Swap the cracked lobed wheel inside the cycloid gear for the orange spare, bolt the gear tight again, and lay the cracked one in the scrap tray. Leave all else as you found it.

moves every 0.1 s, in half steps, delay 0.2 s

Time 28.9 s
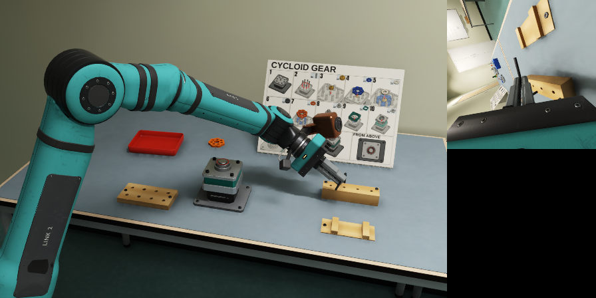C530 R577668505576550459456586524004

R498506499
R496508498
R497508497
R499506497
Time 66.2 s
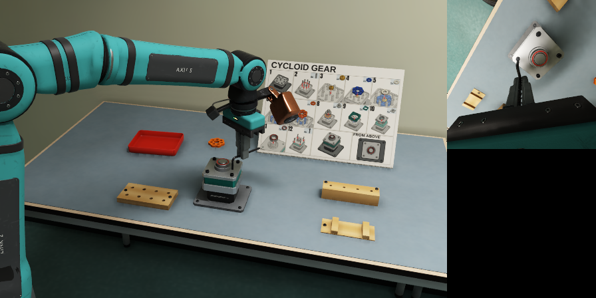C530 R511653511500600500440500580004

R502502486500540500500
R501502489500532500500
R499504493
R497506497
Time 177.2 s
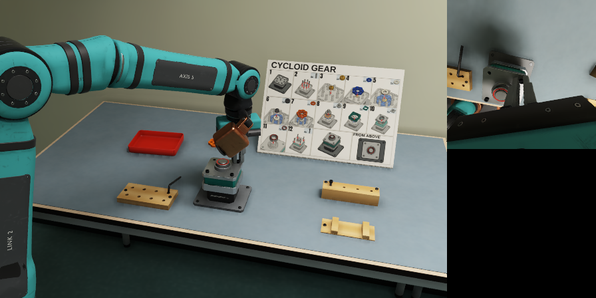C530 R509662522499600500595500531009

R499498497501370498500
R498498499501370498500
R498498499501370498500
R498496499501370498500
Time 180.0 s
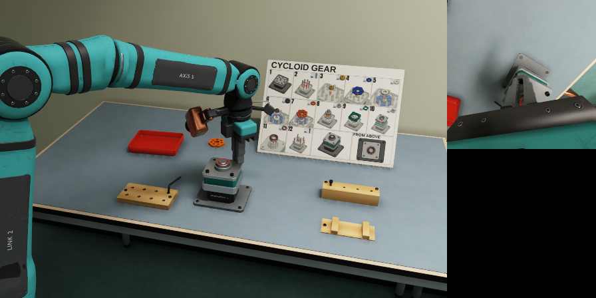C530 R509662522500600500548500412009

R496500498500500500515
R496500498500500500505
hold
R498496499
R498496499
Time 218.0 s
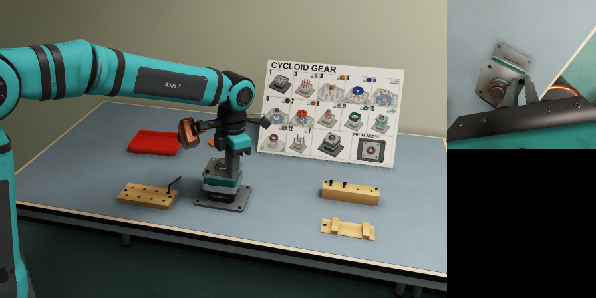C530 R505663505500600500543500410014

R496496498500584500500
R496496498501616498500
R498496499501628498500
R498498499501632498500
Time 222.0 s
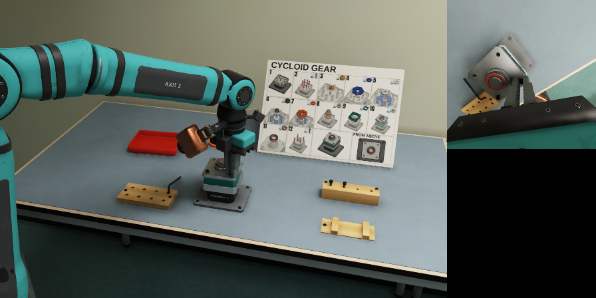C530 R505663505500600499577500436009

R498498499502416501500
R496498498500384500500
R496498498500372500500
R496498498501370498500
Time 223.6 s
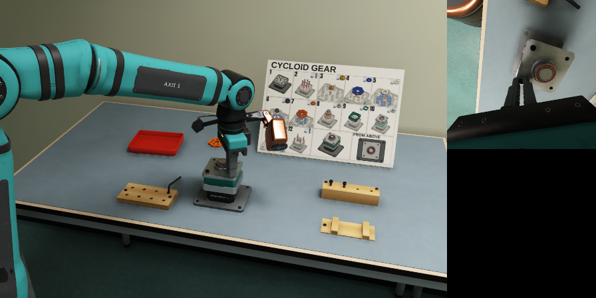C530 R504663505500600500464500593009

R498498499502368501500
R498498499502368501500
R498498499502368501500
R498498499502368501500
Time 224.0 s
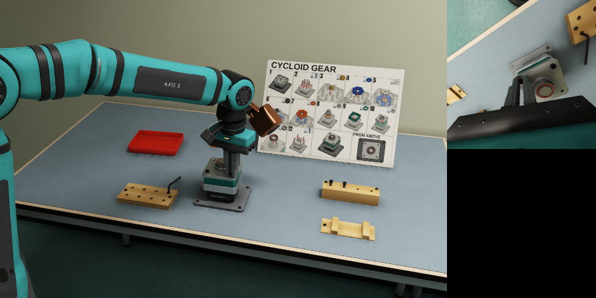C530 R504662505500600499409500542009

R497498501502368501500
R497498501502368501500
R497498501500368500500
R497500501500368500500
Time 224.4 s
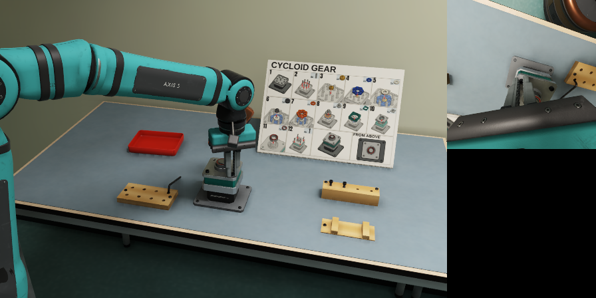C530 R504662505500600500406500466009

R496500500499368502500
R496500500499368502500
R496500500499368502500
R496500500499368502500
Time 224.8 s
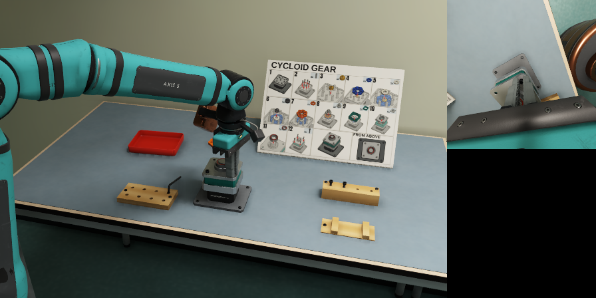C530 R504662505501600500457500410009

R496500500499374502500
R496500500499410502500
hold
hold
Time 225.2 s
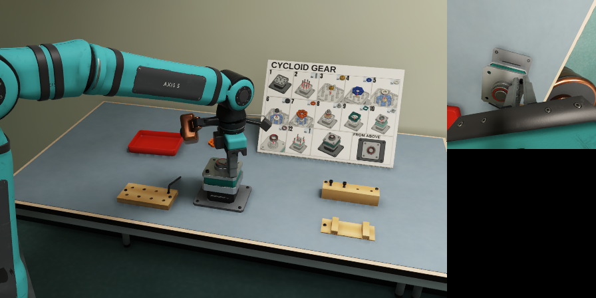C530 R505662505501600500531500405009

hold
hold
hold
R496500498500500500514
R496500498500500500505
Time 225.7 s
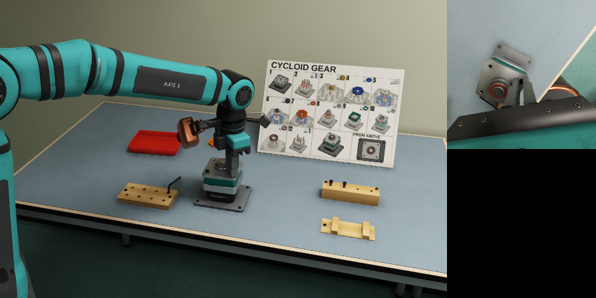C530 R505662505500600500543500410009

hold
R498496499
R498496499502524501500
R498498499502566501500
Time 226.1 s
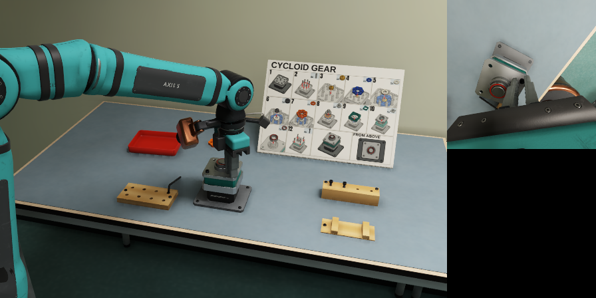C530 R504663505500600500543499410014

R498498499500604500500
R498498499500624500500
R498496499500630500500
R499496497500632500500
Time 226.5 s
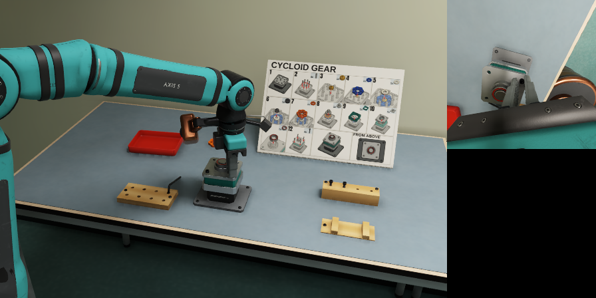C530 R504663505500600500515500401014

R499496497500632500500
R496496498501632498500
R496496498501632498500
R496496498501632498500
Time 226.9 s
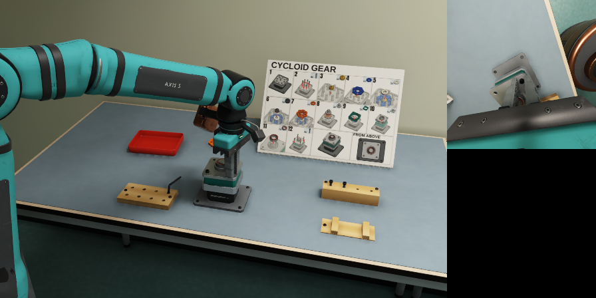C530 R504663505499600499442499419014

R499498497501632498500
R498498499501632498500
R498498499501632498500
R498498499500632500500
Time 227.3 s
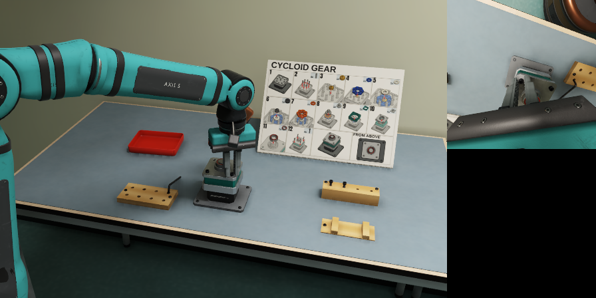C530 R504663505500600500401500483014

R499498497500632500500
R499498497500632500500
R499496497501632498500
R498496499501632498500
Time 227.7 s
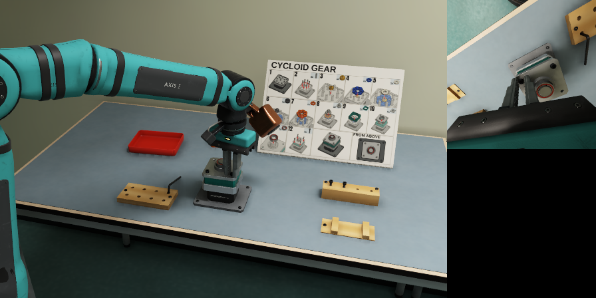C530 R504663506499600500418500558014

R498496499498632499500
R498496499498632499500
R498496499500632500500
R496496498500632500500
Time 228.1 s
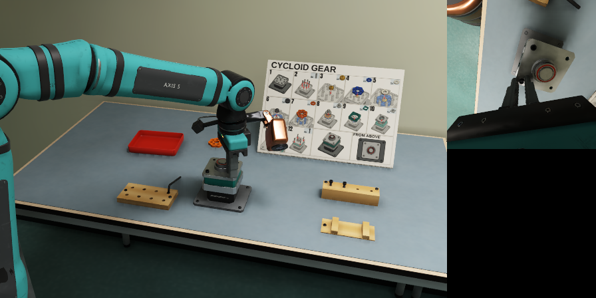C530 R504663506500600500482500598014

R497498497500632500500
R499498497500632500500
R499498497500632500500
R498498499500632500500
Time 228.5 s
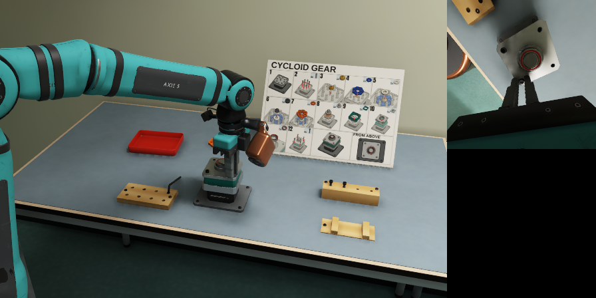C530 R504663505500600500557500582014

R498498499499632502500
R500498500499632502500
R500496500500632500500
R498496499500632500500
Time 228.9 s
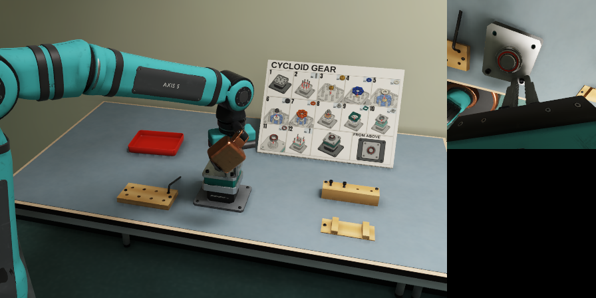C530 R504663505500600500598500519014

R496496498500610500500
R496496498502568501500
hold
hold
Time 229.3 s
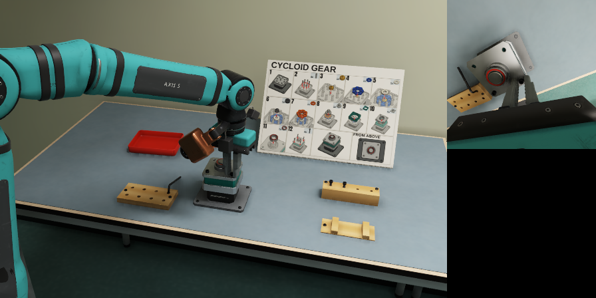C530 R505663505500600499584500446014

hold
hold
R498496499500500500486
hold
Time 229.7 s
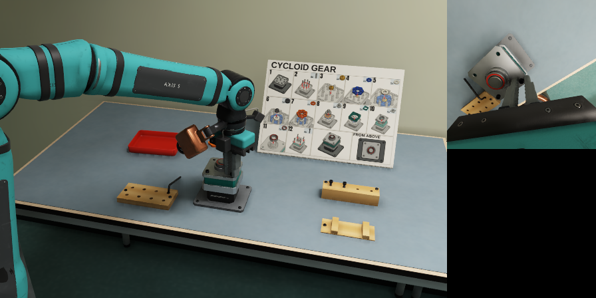C530 R504663505500600500577500436014

hold
hold
R498496499500476500500
R498496499500434500500
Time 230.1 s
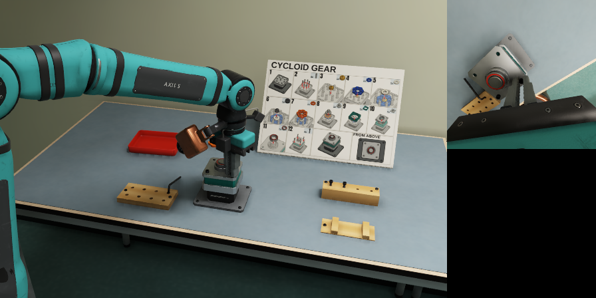C530 R504662505500600500577500436009

R499496497500398500500
R499496497500376500500
R499496497501370498500
R498496499501368498500
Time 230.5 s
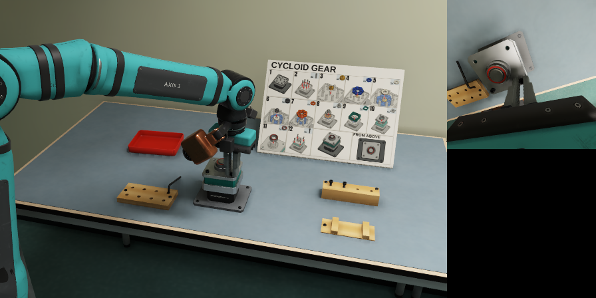C530 R504662505499600500595501470009

R498496499501368498500
R498496499499368497500
R498496499501368498500
R498496499501368498500
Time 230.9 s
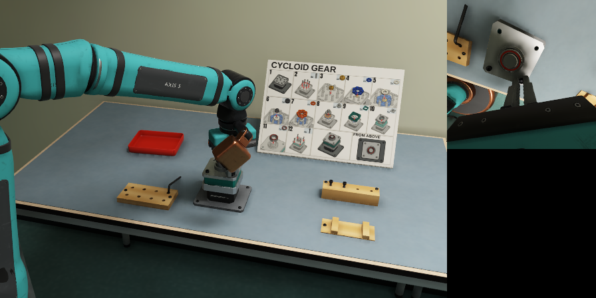C530 R504662505499600500589501546009

R498496499501368498500
R496496498501368498500
R496498498501368498500
R496498498500368500500
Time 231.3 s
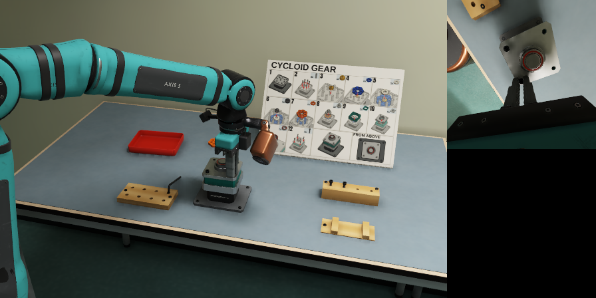C530 R504662506500600500531500595009

R496498498502368501500
R496498498502368501500
R498498499502368501500
R498498499500368500500
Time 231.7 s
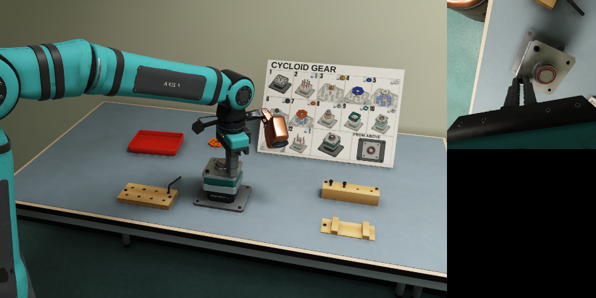C530 R504662506500600500455500589009

R498498499500368500500
R498498499500368500500
R498498499502368501500
R498498499501368503500
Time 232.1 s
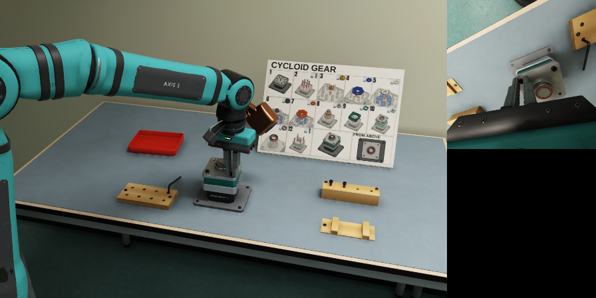C530 R504662505501600500405501532009

R498498499499368502500
R498498499500368500500
R498498499500368500500
R498498499502368501500
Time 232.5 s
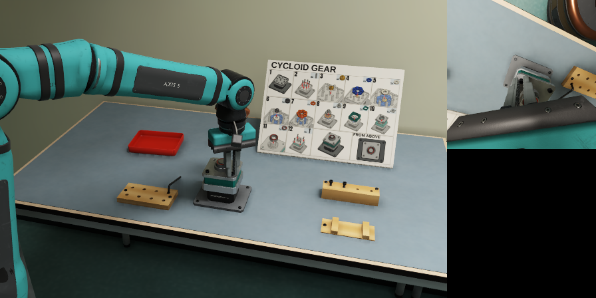C530 R504662505500600500410500456009

R498498499499368502500
R496498498499368502500
R496498498500368500500
R496498498500368500500
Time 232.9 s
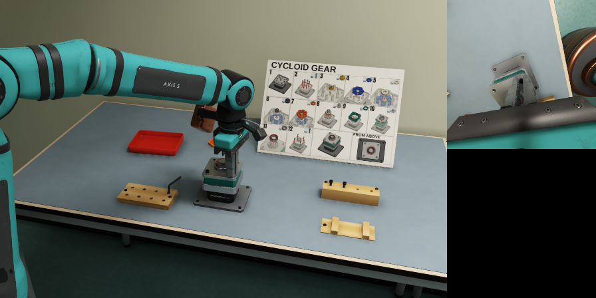C530 R504662505500600500467500406009

R498498499500392500500
R498498499499432502500
hold
hold
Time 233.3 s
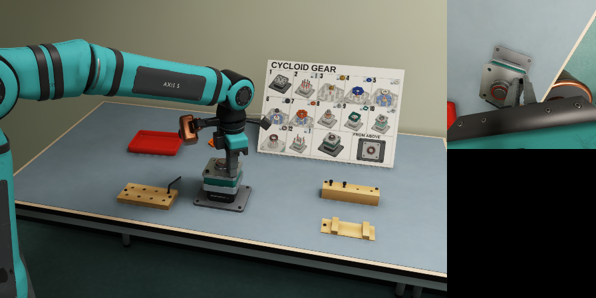C530 R504662505500600500536500407009

hold
hold
R498498499501500498514
R498498499501500498505
hold
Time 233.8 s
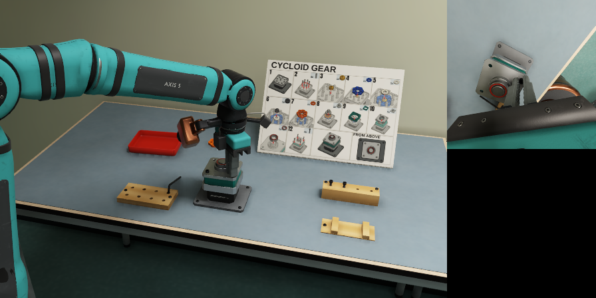C530 R504662505499600500543500410009

hold
R496498498500508500500
R498498499500544500500
R498498499500586500500
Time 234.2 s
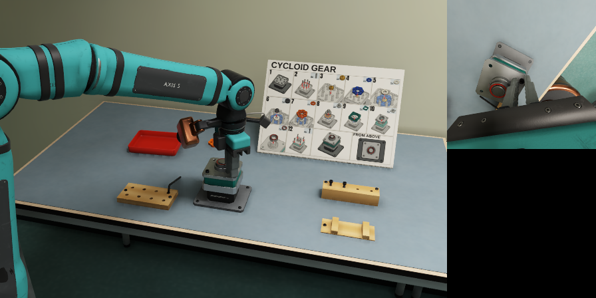C530 R504662505500600500543500410014

R498496499500616500500
R499496497500628500500
R497496497500630500500
R497498497500632500500
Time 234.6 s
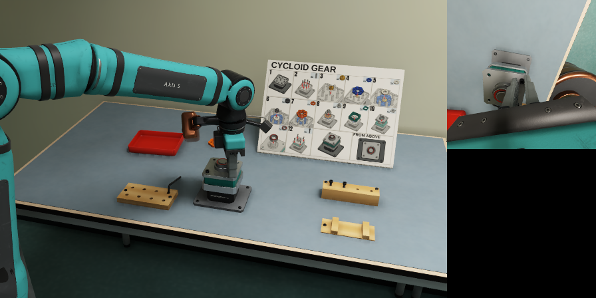C530 R504663505500600500505500400014

R496498498501632498500
R498496499501632498500
R498496499501632498500
R498496499500632500500
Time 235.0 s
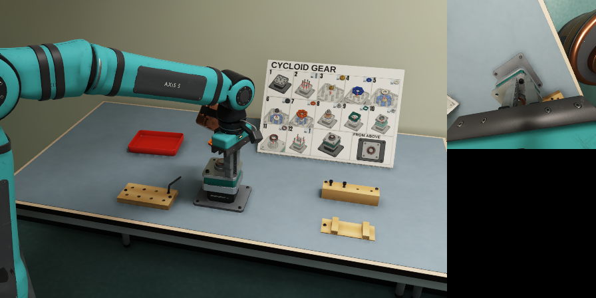C530 R504663505500600500434499425014

R498496499500632500500
R498496499501632498500
R498496499501632498500
R496498498501632498500
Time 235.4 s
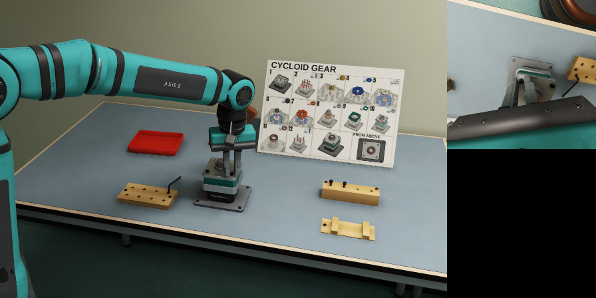C530 R504662505499600500400499493014

R498498499500632500500
R498498499500632500500
R498496499500632500500
R498496499498632499500
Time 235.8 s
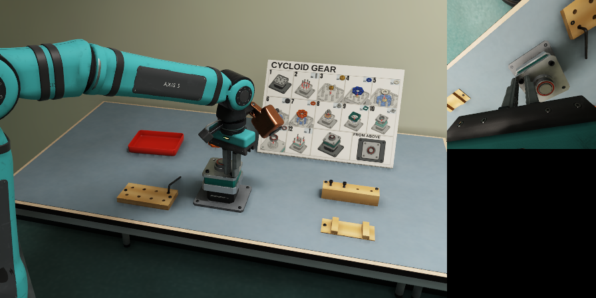C530 R504662506500600500424500565014

R499496497498632499500
R499498497498632499500
R499498497500632500500
R498498499500632500500
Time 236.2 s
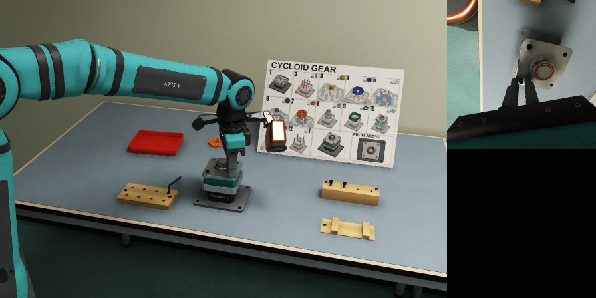C530 R504662506500600500492500600014

R498496499500632500500
R498498499500632500500
R498498499500632500500
R498498499500632500500
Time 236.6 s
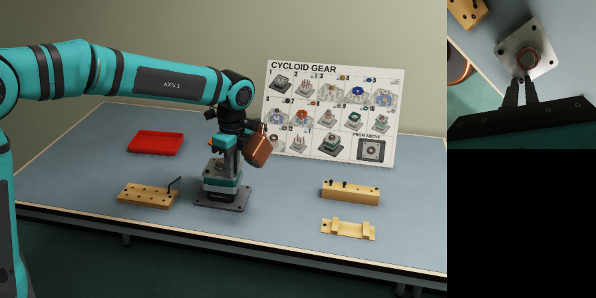C530 R504662506500600500564500577014

R499498497499632502500
R497496497499632502500
R499496497500632500500
R498496499500626500500
